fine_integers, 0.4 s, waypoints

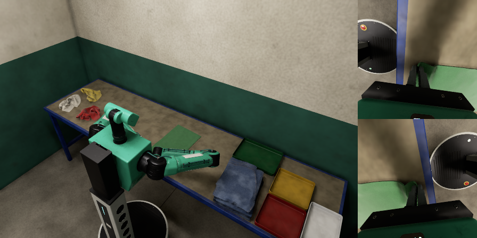R 304 -95 15, 18 -1 -98, -98 4 -18, 4. L 316 116 15, 18 -1 -98, 98 -4 18, 7. Base. Camera -616 -877 1470, 64 44 -63, 57 -82 0
30433,-9521,1521,-20865,21716,-1978,392,31577,11555,1535,21710,20768,1874,727,0,0,0

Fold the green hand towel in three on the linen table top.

31457,-9606,3848,-20906,21751,-1932,619,32537,11551,3941,21752,20813,1833,641,-42,0,-1
